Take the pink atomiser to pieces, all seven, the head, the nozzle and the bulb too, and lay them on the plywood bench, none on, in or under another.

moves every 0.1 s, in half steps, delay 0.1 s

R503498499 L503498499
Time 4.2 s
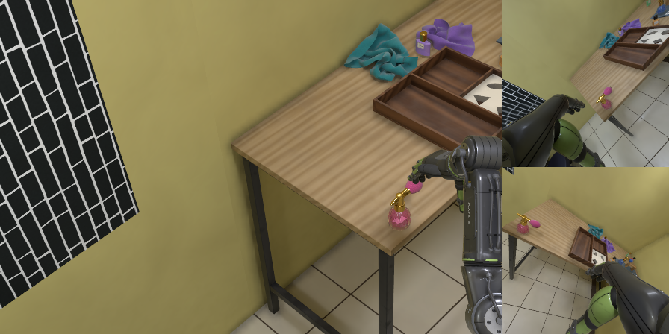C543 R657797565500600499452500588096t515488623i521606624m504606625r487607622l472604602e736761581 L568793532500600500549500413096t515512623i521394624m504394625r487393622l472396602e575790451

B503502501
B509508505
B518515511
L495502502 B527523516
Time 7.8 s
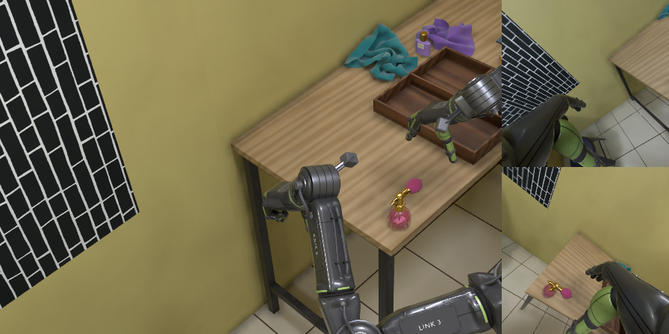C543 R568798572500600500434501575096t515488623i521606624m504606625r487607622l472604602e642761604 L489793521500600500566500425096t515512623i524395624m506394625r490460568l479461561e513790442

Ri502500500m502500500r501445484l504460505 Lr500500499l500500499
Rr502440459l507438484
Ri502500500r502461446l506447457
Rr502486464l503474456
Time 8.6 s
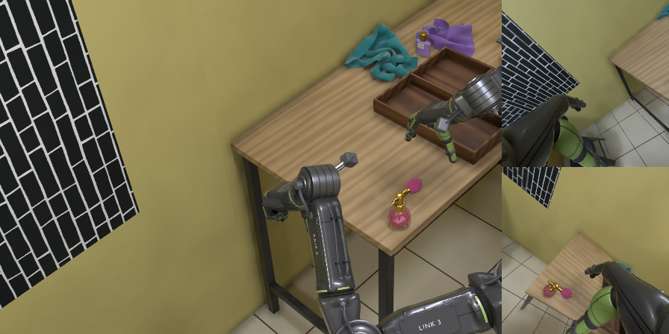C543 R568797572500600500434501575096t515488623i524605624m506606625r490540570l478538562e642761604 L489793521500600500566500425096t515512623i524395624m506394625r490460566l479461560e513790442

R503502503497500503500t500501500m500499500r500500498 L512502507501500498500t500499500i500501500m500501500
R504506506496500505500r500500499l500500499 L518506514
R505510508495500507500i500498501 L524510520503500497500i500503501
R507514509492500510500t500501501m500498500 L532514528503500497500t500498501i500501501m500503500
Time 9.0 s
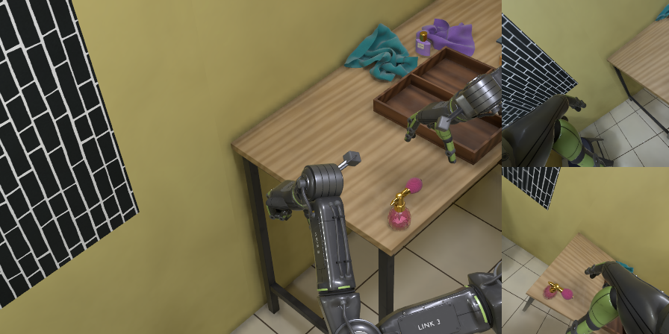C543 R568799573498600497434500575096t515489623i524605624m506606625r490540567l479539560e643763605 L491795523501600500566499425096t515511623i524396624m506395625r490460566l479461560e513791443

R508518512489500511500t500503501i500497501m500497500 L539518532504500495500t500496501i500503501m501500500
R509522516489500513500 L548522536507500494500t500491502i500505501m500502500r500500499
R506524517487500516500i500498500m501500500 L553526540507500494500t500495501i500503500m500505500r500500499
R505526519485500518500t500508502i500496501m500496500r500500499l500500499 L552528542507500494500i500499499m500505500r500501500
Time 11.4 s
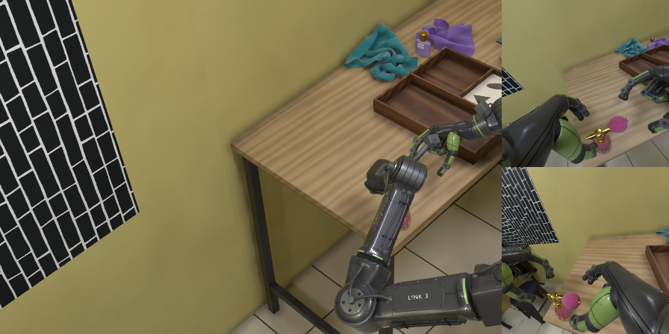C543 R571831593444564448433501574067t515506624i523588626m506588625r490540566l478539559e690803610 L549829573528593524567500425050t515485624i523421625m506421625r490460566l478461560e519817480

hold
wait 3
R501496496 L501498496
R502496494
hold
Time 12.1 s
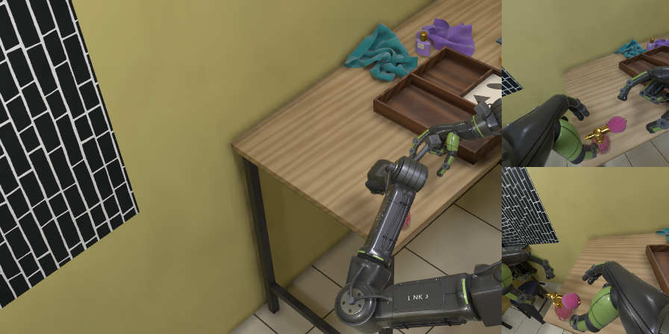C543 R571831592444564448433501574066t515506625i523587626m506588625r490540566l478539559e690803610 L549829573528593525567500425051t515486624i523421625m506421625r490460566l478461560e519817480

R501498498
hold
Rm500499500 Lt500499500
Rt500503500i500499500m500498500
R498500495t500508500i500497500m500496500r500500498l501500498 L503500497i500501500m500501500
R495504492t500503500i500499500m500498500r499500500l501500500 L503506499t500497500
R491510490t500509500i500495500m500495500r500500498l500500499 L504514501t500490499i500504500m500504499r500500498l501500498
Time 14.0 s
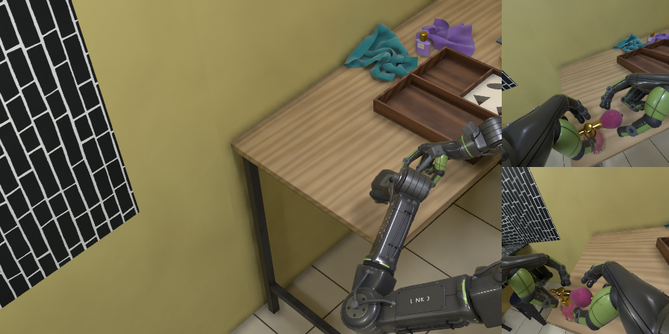C543 R563840586443564448433500575048t515516624i524580625m506580625r490540565l478539559e682812609 L552840575528593525567500426033t515476624i523429625m506428625r490460566l478461560e522823480

Lt500501500
hold
Lt500499500
Lt500497500i500501500m500501500
L501500496t501485497i500507499m500507498r500500498l500500498
Lt500496500i500502500m500502500r499500500l501500500
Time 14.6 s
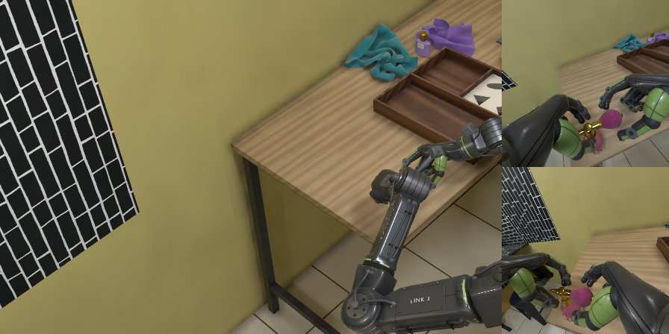C543 R563840586443564448433500575052t515513625i524580625m506580625r490540566l478539560e682812609 L552840575528593525567500425033t515476624i523429625m506429625r490460566l478461560e523823480

Lt501485496i499508499m500508498r500500498l501500498
Lt502478492i499511497m500511497r500500497l501500497
Lt502481493i499510497m500509497l501500497
Lt502484494i499509497m500507497r500500497l500500497
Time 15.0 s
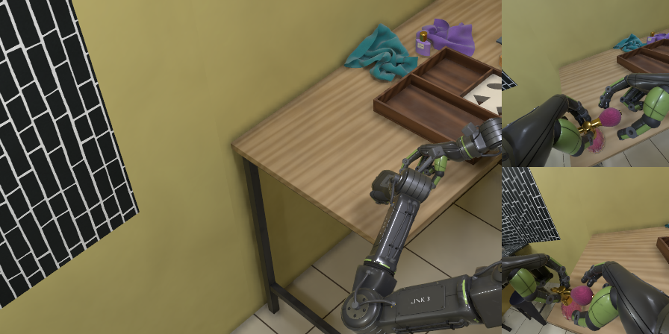C543 R563840586443564448433500575052t515513625i524580625m506580625r490540566l478539560e682812609 L552841575528593525567500426014t516465622i523435625m506436624r490460564l479461558e523823480

Lt503477489i498513495m499511495r500500497l500500498
Ll500500498
Lt503474489i498516495m499514495r500500497l501499498
Ll500499498
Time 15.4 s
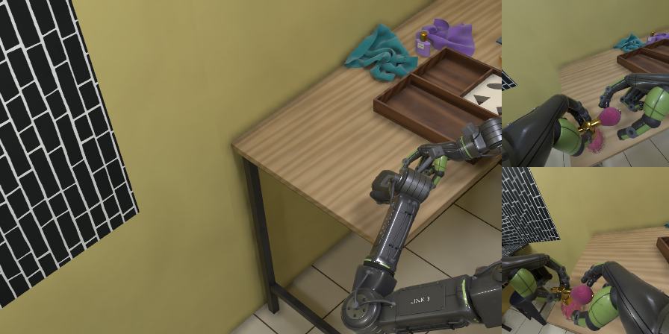C543 R563840586443564448433500575052t515513625i524580625m506580625r490540566l478539560e682812609 L552841575528593525567500426013t515464622i523436624m506436623r490460560l479461554e523823480

Lr500499498l500499498
L501498498t504474488m500514494r500499498
hold
Rt500502500i500499501m500499501 Lr499499499l500499499
Rt500504499i499498500m500499500
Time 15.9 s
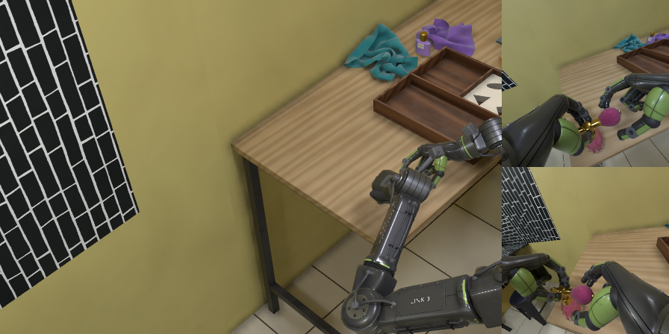C543 R563840586443564448433500575052t515513625i524580625m506580625r490540566l478539560e682812609 L552840575528593525567500425013t515464623i523436625m505436624r490459557l479460552e523823480

R501496496t501512499i499495500m500495500r500500498l501500498
Rt500504500i500498500m500498500r499500500l501500500 Lr500498499
Rt500511499i500494500m500494499r500500498l500500498
Rt499498500i500499500m500499500r500500501l500500501
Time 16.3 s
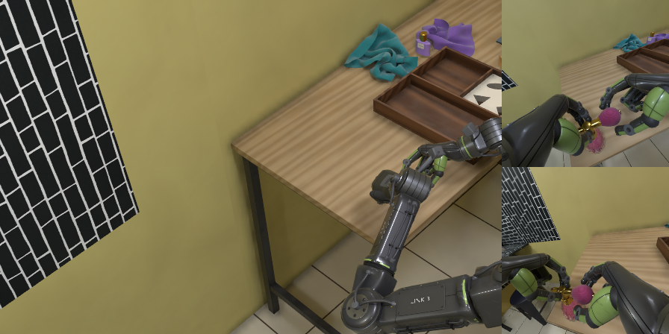C543 R563840586443564448433500575041t516521624i524577625m506577625r490540565l479539559e682812609 L552840575528593525567500425013t515464623i523436625m505436624r490458556l478459551e523823480

Rt500503500i500493500m500490500
Rt500501501m500501501
hold
Rt500499500i500499500m500499500
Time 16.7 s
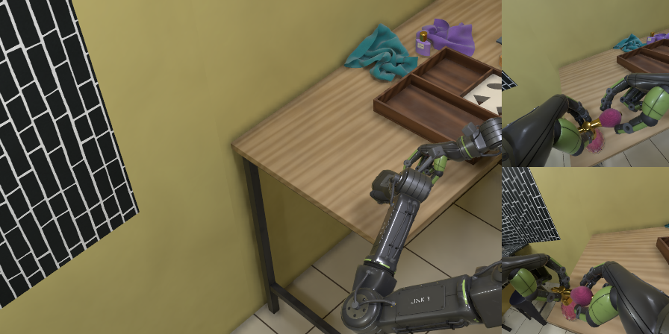C543 R563840586443564448433500575034t515523624i524571626m506573626r490540566l479539559e682812609 L552840575528593525567500425013t515464623i523437625m505436624r490457556l478459551e523823480

Rt500507498i499495499m500493498r500500499l500500499
Rt501512497i499493499m500490498r500500497l501500497
Rt501509498i499494499m500494498
Rt501510498i500494499m500494499r500500497l501501497 L501498498500498500500
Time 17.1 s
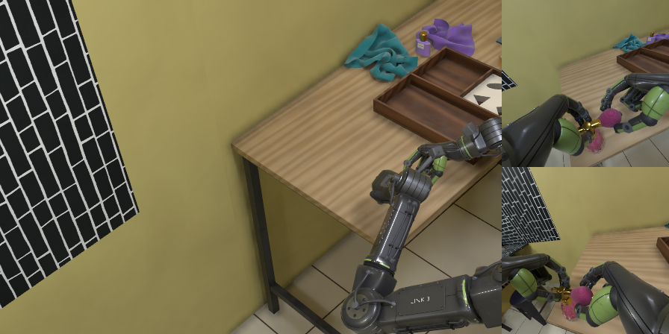C543 R563840586443564448433500575031t515525624i523571626m507571625r490540564l479539558e682812609 L552840575528593525567500425013t515464623i523437625m505436624r490457556l478459551e523823480

Rt501512497i499493498m499493498r500500497l501501497
Rt501514497i499492498
Rt501515497i499491498m500491498r500500497l500500498
Rr500501497l500500498
Rl500500498
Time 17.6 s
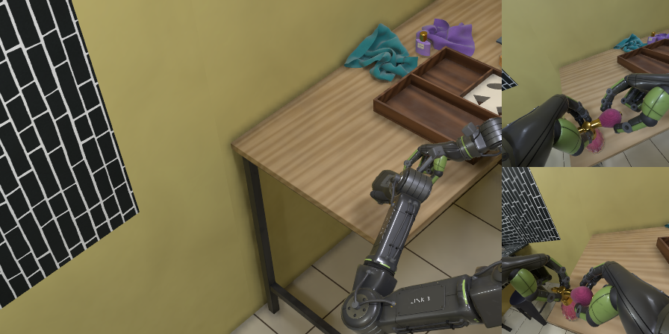C543 R563840586443564448433500575030t515525624i523570625m506571625r490540560l479540554e682812609 L552840575527593525567500426013t515464623i523437625m505436624r490457556l478459551e523823480

Rt501516496i499491498m500491497r500501498l500501498
Rt500517495r500501498
R501498498
R503498499r499501499l500501499
R504498500t501518495i499490498m499490497r499501499
Rt501521494i499489497m499489496
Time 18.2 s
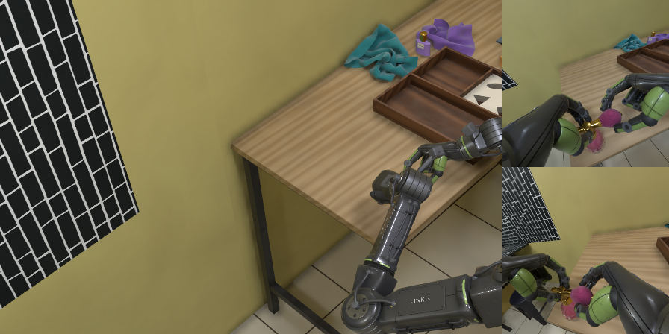C543 R563840586443564448433501575030t515525624i524570625m507571626r490542557l478541551e682812609 L552840575528593525567500426013t515464623i523437625m505436624r490457556l478459551e523823480

R504498501t501523493i498487497m499487496r500501499
R506498502t501524492m500487495
R506498502
R506498502
R507498505
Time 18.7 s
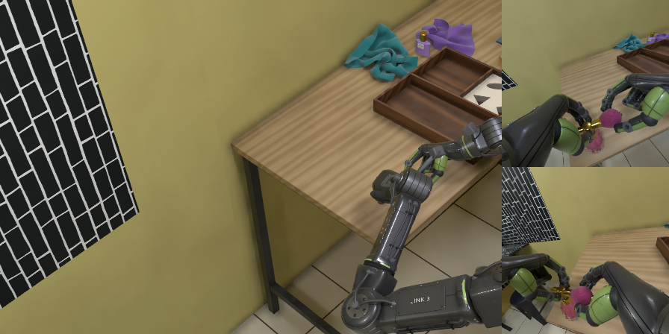C543 R564840586443564448433500574029t516526624i524570626m506570625r490543556l478542551e682812609 L552840575528593525567500426013t515464623i523437625m506436624r490457556l478459551e523823480

Lt506474488
R507498505
R509498505
hold
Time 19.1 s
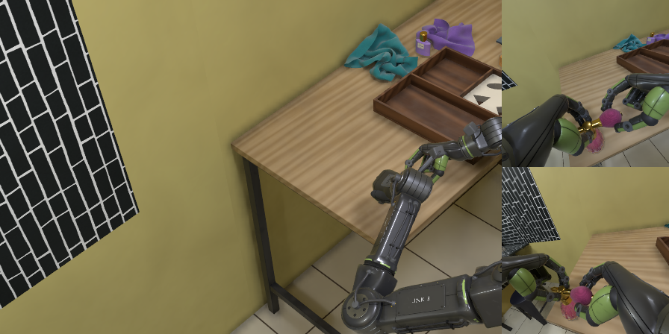C543 R564840586443563448433500574029t516526624i524570626m507571626r490543556l478542551e683812609 L553840575528593525567500426013t516464623i524436625m506437624r490457556l478459551e523823480

R507498505
R508498507
hold
R504498500
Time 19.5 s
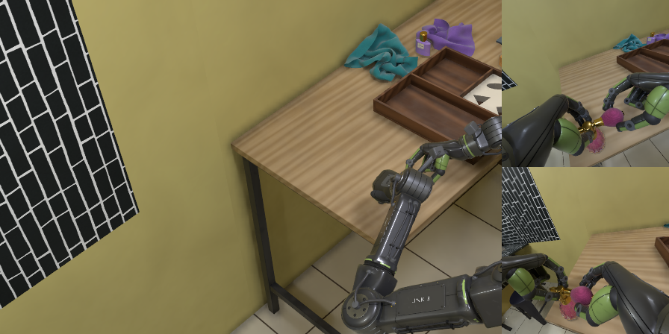C543 R565840587443564448433501575029t515526624i524570626m507571625r490543556l478542551e684811609 L552840575527593525567500426013t516464623i524436625m505437624r490457556l478459551e523823480

hold
Rt501520494i499489497m499489496
Rt501516496i499491498m499490497
hold
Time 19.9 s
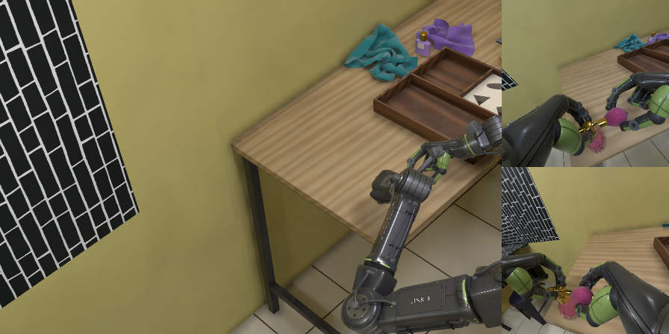C543 R565840588443564448433501575029t514526624i524569626m506570625r490543556l478542551e685811609 L552840575527593525567500426013t517464623i523436625m505437624r490457556l478459551e523823480

R502498501t502517496m500491497 Lt503474488
R505496504i499492498
R512496509
R518496514
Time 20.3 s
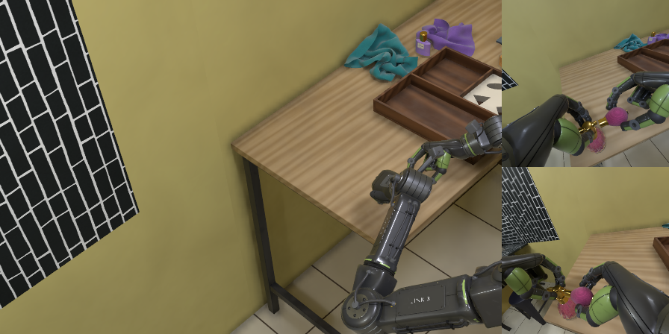C543 R566840588443564448433500575030t514525624i524569625m506570625r490543556l478542551e685811609 L552840575527593525567500426013t517464623i523436625m505437624r490457556l478459551e523823480

R518498524
R512500535503500499500
R502504544504500495500
R491506550505500493500e483474511
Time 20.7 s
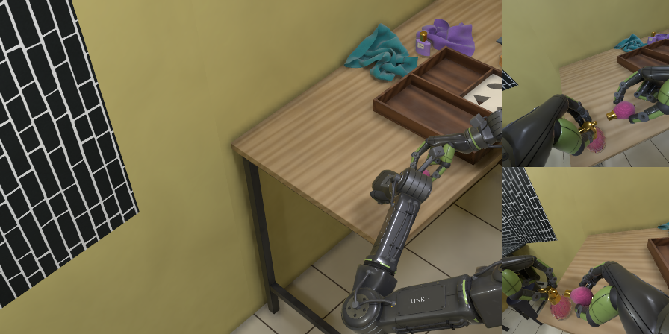C543 R569840594443564449433500575030t514525624i524569625m506570625r490543556l478542551e689808609 L552840575527593525567500426013t517464623i523436625m505437624r490457556l478459551e523823480

R483504554507500494500
R483504554507500492500
R483504554507500492500t503519495i499491498m500490497 Lt502474488m500514493
R482504557507500494500t503518495i499492498m500491497 L501498498
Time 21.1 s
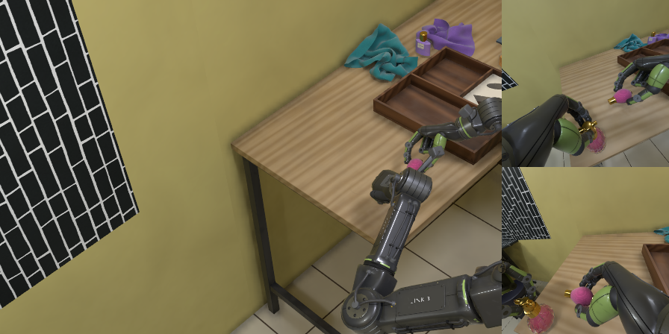C543 R566842606447569451433501574030t514525624i524569625m506570625r490543556l478542551e685803611 L552840575527593525567500426013t517464623i523436625m505437624r490457556l478459551e523823480

R480506557507500494500
R482504557507500492500
R483506555507500492500t503520494i499491497m499490496
R483508555507500494500t503518495i499492498m499491497
